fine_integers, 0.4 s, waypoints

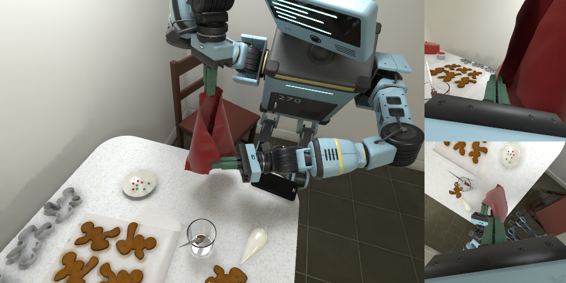R 534 -278 389, 11 3 -99, -67 -73 -10, 2. L 590 -236 182, 37 -93 0, -93 -37 0, 2. Camera 1030 -127 722, -68 -19 -70, -30 95 4
53443,-27791,38909,-28540,11177,-1438,217,58975,-23566,18184,14783,-10063,14877,179

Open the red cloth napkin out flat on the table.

50214,-33080,37348,-29212,4255,-2786,306,53510,-16005,26564,16692,-13700,11319,37
